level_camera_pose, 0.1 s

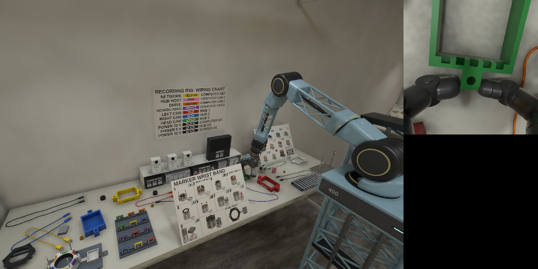R 362 820 1211, -20 98 5, -42 -13 90, 17, tips 0 -23 158, 30 95 176, 0 17 160, -30 103 174. Base. Camera 1636, 2 39 92, 100 -5 0
R590705553480598505458487590017t500500500i500500500m500500500r500500500 B500500500

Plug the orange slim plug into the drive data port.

R591705553480598505458487590003t500503498m500494497r500506496
